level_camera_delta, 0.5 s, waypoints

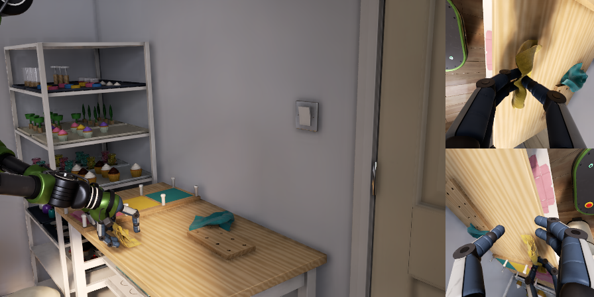R -292 500 1179, 32 88 36, -87 43 -26, 50, tips 0 -34 145, 12 33 146, -12 33 146. L -377 529 1331, 36 88 30, 68 -47 57, 0, tips 0 9 147, 12 -6 148, -12 -7 148. Base. Camera 1383, -1 21 98, 100 3 0

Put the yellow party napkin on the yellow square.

R500500500500500500501t500500501i500500500m500500500 L524417556503495510500t500483492i500514494m500513494
